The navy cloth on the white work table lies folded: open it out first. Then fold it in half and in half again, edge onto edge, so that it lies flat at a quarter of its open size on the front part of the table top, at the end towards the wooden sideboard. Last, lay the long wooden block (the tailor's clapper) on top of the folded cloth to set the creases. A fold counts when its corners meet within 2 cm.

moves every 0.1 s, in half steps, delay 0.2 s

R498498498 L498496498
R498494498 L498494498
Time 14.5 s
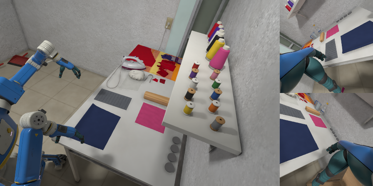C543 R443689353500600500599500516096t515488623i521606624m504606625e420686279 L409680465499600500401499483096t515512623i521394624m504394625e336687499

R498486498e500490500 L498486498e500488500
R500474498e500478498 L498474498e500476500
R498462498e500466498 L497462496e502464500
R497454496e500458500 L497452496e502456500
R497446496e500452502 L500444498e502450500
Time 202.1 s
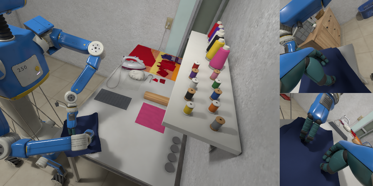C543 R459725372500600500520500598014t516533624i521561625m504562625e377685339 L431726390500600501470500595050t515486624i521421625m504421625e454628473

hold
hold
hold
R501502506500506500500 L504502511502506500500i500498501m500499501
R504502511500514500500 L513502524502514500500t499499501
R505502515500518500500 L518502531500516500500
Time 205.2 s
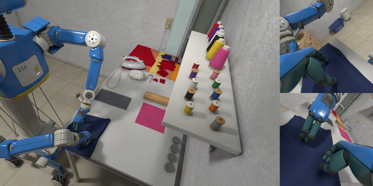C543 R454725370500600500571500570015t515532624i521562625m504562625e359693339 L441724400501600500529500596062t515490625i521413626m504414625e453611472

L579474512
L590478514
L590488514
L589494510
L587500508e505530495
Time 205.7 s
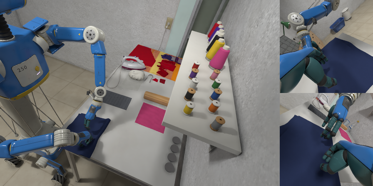C543 R454725370500600500571500570015t515532624i521562625m504562625e359693339 L459717402501600500529500596064t515493624i521413626m504413625e451604471

L581502507e509540502
L548502507e507530503
L517500503500498500500e502512500
Le502506498
hold
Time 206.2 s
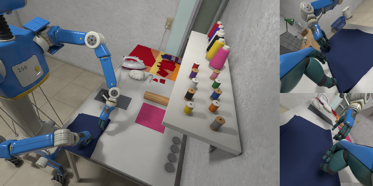C543 R454725370500600500571500570015t515532624i521562625m504562625e359693339 L478717404500600501529499596064t515493624i521413626m504413625e453610471

hold
L500504500
L500512500
L500516498e505526505
L500514498
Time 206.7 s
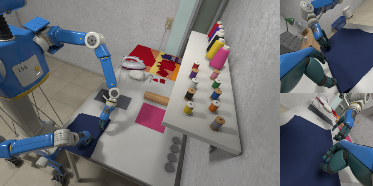C543 R454725370500600500571500570015t515532624i521562625m504562625e359693339 L478718404500600501528499596064t515493624i521413626m504413625e453611471

L500506500
hold
hold
hold
L496502501
L492506501
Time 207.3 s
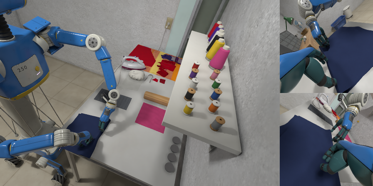C543 R454725370500600500571500570015t515532624i521562625m504562625e359693339 L478721403500600501528499596064t515493624i521413626m504413625e453614471

L490506502
L492504501
L494502503
hold
hold
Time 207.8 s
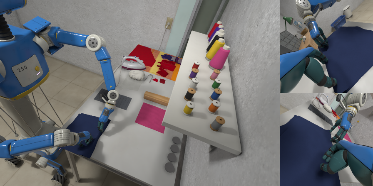C543 R454725370500600500571500570015t515532624i521562625m504562625e359693339 L477723403500600501528499596064t515493624i521413626m504413625e454615471

hold
L493482505t500497500i500502500m500502500
L484468513502500500500t500487500i500511500m500512500
L467470529510500498500i500511500
L445482545515498495500t500488500i500511500m500512500
L432490560519498494500t500501500i500501500m500501500
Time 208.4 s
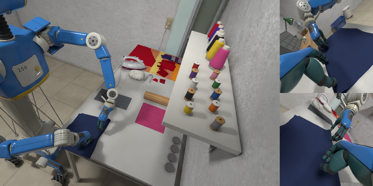C543 R454725370500600500571500570015t515532624i521562625m504562625e359693339 L475720405500600501528499596059t515490624i521416626m504416625e453611473

L423494567520498496500t501495499i500505499m500502499
L419496568520498496500t500498500i500505500m500504500
L420498564519498494500
L423504557515498495500t500497500
L430510548512498498500t500496499i500503499
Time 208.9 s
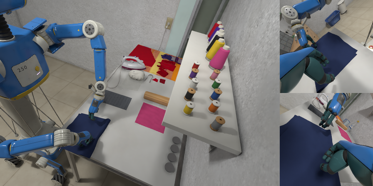C543 R454725370500600500571500570015t515532624i521562625m504562625e359693339 L457717421505598517526482595037t515479624i521428625m504427625e449595475

L434514537t501489498i500507498m500503499
L442516527t500499500i500502500m500501500
L464510515t500495499i500504499m500503499
Lt499505501i500496501m500499500
L498498500
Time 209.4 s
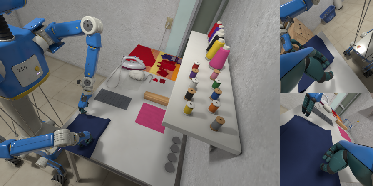C543 R454725370500600500571500570015t515532624i521562625m504562625e359693339 L439720433507596526524473593023t516471623i521435624m504432625e448592475

hold
L496500501
L482504501
L466508502
L472514503
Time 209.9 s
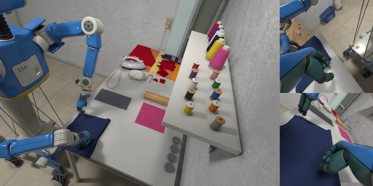C543 R454725370500600500571500570015t515532624i521562625m504562625e359693339 L438721433507596526524474593030t515476624i521431625m504431625e449593476

L488516502
L496510503
hold
hold
hold
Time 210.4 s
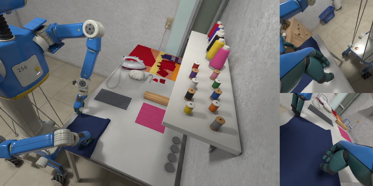C543 R454725370500600500571500570015t515532624i521562625m504562625e359693339 L433724434507596526524473593030t515476624i521431625m504431625e450597476

L500498500501498506500
L500498502503496516500
L500498502505496517500
L500500502504498509500
hold
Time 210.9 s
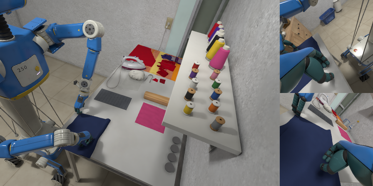C543 R454725370500600500571500570015t515532624i521562625m504562625e359693339 L432724434500596527524474593030t515476624i521431625m504431625e450597475

hold
L498500500
L494500501
L490500502
L489500504
L489500504m500499501
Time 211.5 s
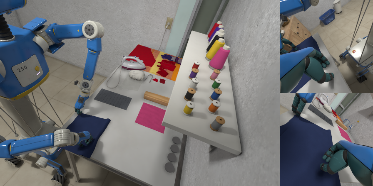C543 R454725370500600500571500570015t515532624i521562625m504562625e359693339 L432725434497596528524473593030t515476624i521431625m504431625e450597474

L489498504
L490498502
Lm499498501
hold
hold
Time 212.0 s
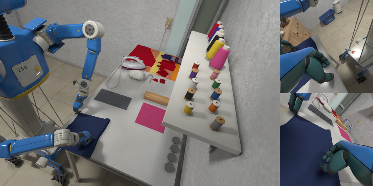C543 R454725370500600500571500570015t515532624i521562625m504562625e359693339 L429725435497596528524473593030t515476624i521431625m504431625e450597474

L500500502
hold
Lm500497501
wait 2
Le504506509
Lm501497501
hold
Le503506507
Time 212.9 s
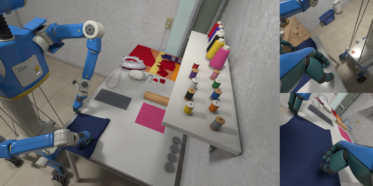C543 R453725370500600500571500570015t515532624i521562625m504562625e359693339 L429725435497596528524473593030t515476624i521431625m504431625e450597475

hold
Le504508511
Le505512517
Lm499497501e506514521
Le509522535
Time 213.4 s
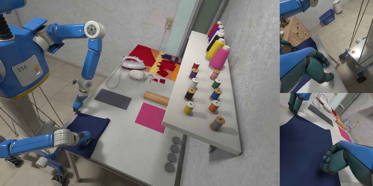C543 R453725370500600500571500570015t515532624i521562625m504562625e359693339 L430725435497596528524473593030t515476624i521431625m505431625e451599478

L498500500e512536555
Le513548567
Le509558572
Le505562570
Le500570573
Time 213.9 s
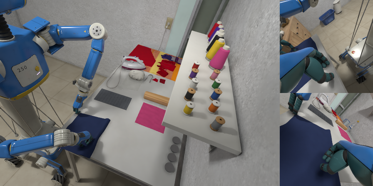C543 R454725370500600500571500570015t515532624i521562625m504562625e359693339 L429725435497596528524473593030t515476624i521431625m504431625e454607491

Le494572568
Le491572561
Lm500497501e486574554
Lm501497502e481578550
R500498500 L500498500t500506500i500493500m501490501e480570544
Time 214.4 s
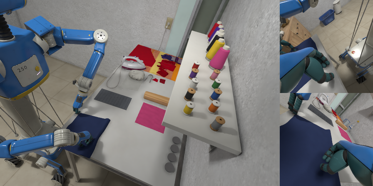C543 R454725370500600500571500570015t515532624i521562625m504562625e359693338 L429725435497596528525473593030t515476624i521431625m504430625e454624509

R500482498t500496501i500504501m500503501 L500482498t500508500i500492500m501487501e488534523
R500466498502500500500t500489501i500511501m500510501 L499464494m500487500
R498462490509494494500t500486500i500514500m500514500 L498460476504502497500m500496500
R499470482516486489500t500488500i500512500m500512500 L497470460505504493500m499503499
R500478476519480484500 L498476445508504490500
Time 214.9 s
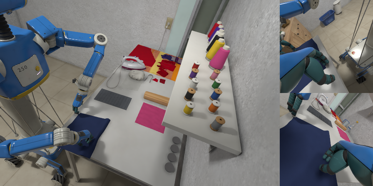C543 R454721370500600501571499571027t515526625i521568626m504568626e360692338 L429720434497596529525473593047t515483624i521423625m505418626e450635517

R503482473523478483500i500503500 L500480435510504490500m500504499
R503484473525478483500 L497482431510504490500
R503486473525478483500 L495486432508506490500m500501500
R501490473523480483500 L492488426508506490500
R501492473523482483500 L488488417510504490500
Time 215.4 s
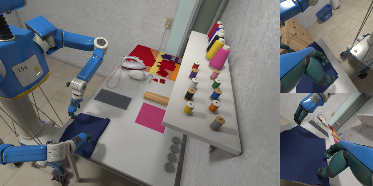C543 R455716364513597523555474580046t515517625i521577626m504577625e358691336 L429715418506593536526463589046t515484624i521423625m504423625e455634499

R500496476524484485500 L482492406515504491500e491492374
R500500478524486487500 L481496398517504493500
R500504476524488489500 L482498393517504495500
R500506476524488489500 L482500393515502495500
R499508482522490490500 L482506404513502493500
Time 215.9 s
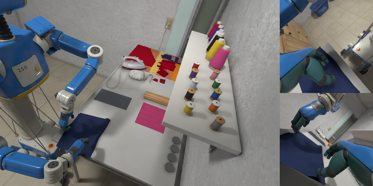C543 R455715357521586546537449578046t515516625i521577626m504577625e361691337 L426713394515587548526450582046t515484624i521423625m504423625e453633468

R499512486519490492500 L483512412511502494500
R500514488513494495500 L486524423509502496500
R499516492507498497500 L488534437506502497500
R498510498 L493524465
L498508490500500498500
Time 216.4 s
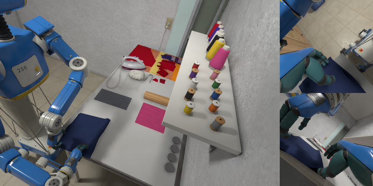C543 R456719352523575563527433570046t515516625i521577626m504577625e369689338 L422717369519579558526439575046t515484624i521423625m504423625e436638438

R499496504
hold
hold
hold
hold
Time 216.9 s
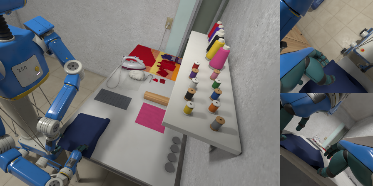C543 R456720352523574563526433570046t515516625i521577626m504577625e370689339 L421720366519579559525438574046t515484624i521423625m504423625e431641433

L498496502
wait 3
R493506507500498500500t500497500i500503500m500503500 L493512505498500500500t500503500i500497500m500497500
R490516514 L487528508496500501500e498510502
R494520513 L489534508
R498520509 L495530507498500498500
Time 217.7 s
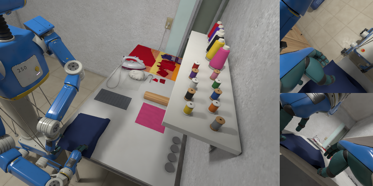C543 R455721353522574563526433570048t515515625i521579626m504578626e369689339 L420722366519579558525439575048t515485624i521422625m504421625e431642433

R501516508 L498524511
R503512514 L499516514
R504504520 L502506520
R502498522 L502498524
R501492518 L502490520
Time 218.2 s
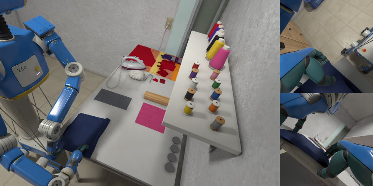C543 R455727355522574563526433570051t515514625i521580626m504580626e370690341 L420729369520580557525440576052t515487624i521420625m504420625e431645434

R500486512 L501484514
R499480506 L499478506
R498478502 L496474503
R500478500 L496474503
R500480500 L497476505
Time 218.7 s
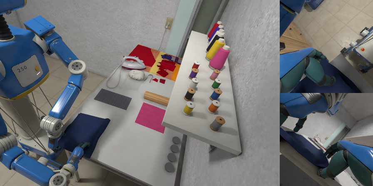C543 R456725358522575563526433570051t515514625i521580626m504580626e369691342 L420727372520580557525440576052t515487624i521420625m504420625e435643438

R498486502 L499484504
hold
hold
hold
Rt500502500i500498500m500498500 Lt501498500i500501500m500501500
R500498502t500513500i500488500m500488500 L500500498t501487500i500512500m500512500
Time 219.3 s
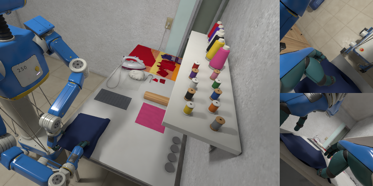C543 R456721358522574563526433570051t515514625i521580626m504580626e369691341 L420722372520580557525440576052t515487624i521420625m504420625e436641438

R501502504i500488500m500488500 L500502492
R499502504t500512500i500488500m500488500 L500504490t500489500i500512500m500512500
R498502502t501504499i500496499m500498499 L500504492t500498500m500505500
Rt500503500i500497500m500497500 L501500496t500498500m500503500
Rt500504499i500495499m500498499 Lt500498500
Rt500501500i500499500m500498500 Lt500497500
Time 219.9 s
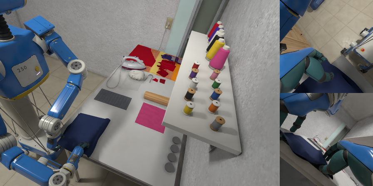C543 R456722358522574563526433570026t515526625i521567626m504567626e369691342 L420723370520580557525440576027t515474624i521433625m504432625e434642436

Rt500505499i500496499m500498499 Li500503499m500502499
Rt500499500i500501500m500500501 Li500501500m500501500
Lt500496499i500504499m500502499
Lt499500500i500499500m500499500
hold
Rm500500499 Lt500501501m500499501
hold
